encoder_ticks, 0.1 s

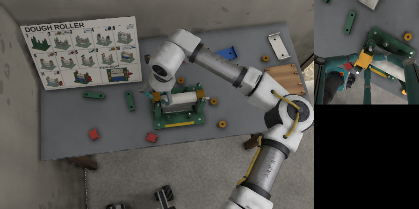R joints 87 55 -83 97 -91 90 -36, 530 -224 171, 3 6 -100, -21 -98 -7, 31, tips 0 -25 200, 19 10 200, -16 12 200. Torso joints 370. Base. Camera 182 -110 1179, 30 -9 -95, -30 -95 0
3036,2672,1104,3147,1013,3070,1633,31,0,-25,200,19,10,200,-16,12,200,370,0,0,2048

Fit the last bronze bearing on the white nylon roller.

3026,2673,1101,3147,1007,3061,1632,17,0,-4,194,13,-5,196,-11,-4,196,370,0,0,2048
